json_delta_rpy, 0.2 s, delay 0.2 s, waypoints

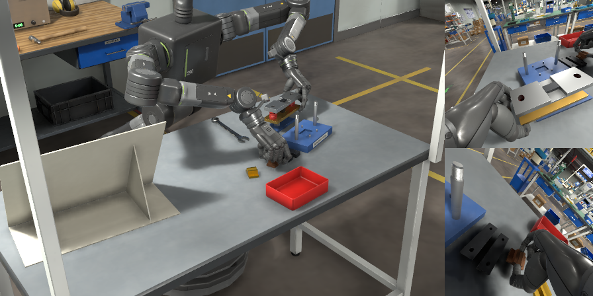R 573 -211 8, 0 0 -100, 100 1 0, 15, tips 16 26 107, 18 66 108, 6 45 63, -10 43 56, -22 42 51. L 439 129 39, 0 -42 -91, -100 0 0, 32, tips 15 -13 124, 14 -76 125, 6 -45 63, -10 -44 56, -22 -42 51. Base. Camera 1408 -1533 909, -54 69 -47, 80 60 -4

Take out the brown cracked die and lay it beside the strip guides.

{"right": {"position": {"x": 0.0, "y": 0.0, "z": -4.0}, "rotation": {"roll": 0.0, "pitch": -0.1, "yaw": -0.1}, "grip": 0.00, "thumb": {"thumb_x": 1.0, "thumb_y": 4.0, "thumb_z": -2.1}, "index": {"index_x": 1.0, "index_y": -6.0, "index_z": -2.0}, "middle": {"middle_x": 0.0, "middle_y": -0.4, "middle_z": 0.0}, "ring": {"ring_x": -0.3, "ring_y": -0.5, "ring_z": 0.2}, "little": {"little_x": 0.5, "little_y": -0.3, "little_z": 0.6}}, "left": {"position": {"x": 0.2, "y": 0.6, "z": 1.6}, "rotation": {"roll": 0.0, "pitch": -0.5, "yaw": -0.1}, "grip": 0.17, "thumb": {"thumb_x": 1.6, "thumb_y": -13.4, "thumb_z": -1.8}, "index": {"index_x": 1.8, "index_y": 13.1, "index_z": -1.7}, "middle": {"middle_x": 0.0, "middle_y": -0.1, "middle_z": 0.0}, "ring": {"ring_x": -0.1, "ring_y": -0.2, "ring_z": -0.1}, "little": {"little_x": 0.7, "little_y": 1.7, "little_z": 1.8}}, "base": {"forward": 0.2, "left": -0.1, "turn_left": 0.0}}
